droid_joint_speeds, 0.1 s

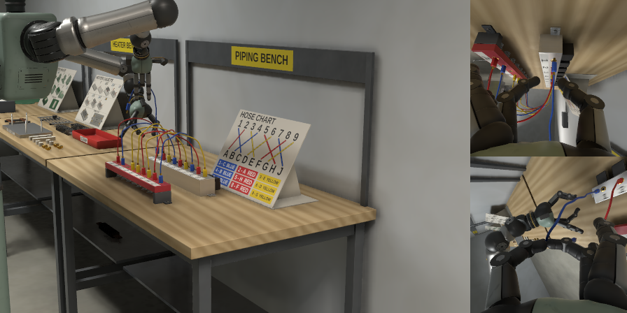R joints 109 35 -102 117 -44 -4 -65, 545 40 361, 34 58 -74, -38 -63 -67, 0, tips 0 -11 128, 23 77 145, 0 4 131, -23 78 145. L joints 82 36 -101 76 -49 32 -53, 590 90 148, -10 -65 -75, 99 -16 0, 28, tips 0 24 145, 23 -103 129, 0 -22 146, -23 -100 131. Torso joints 874. Base. Camera -721 -2182 608, 60 77 -21, 79 -61 0

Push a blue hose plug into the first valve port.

[0.00, -0.01, 0.00, 0.00, 0.00, -0.01, 0.01, 1.00, 0.000, 0.000, 0.000, 0.000, 0.000, 0.000, 0.000, 0.000, 0.000, 0.000, 0.000, 0.000, 0.01, -0.24, -0.07, -0.18, -0.02, 0.01, -0.07, 0.78, 0.000, 0.000, 0.000, 0.000, 0.000, 0.000, 0.000, 0.000, 0.000, 0.000, 0.000, 0.000, 0.000, 0.000, 0.000, 0.00]
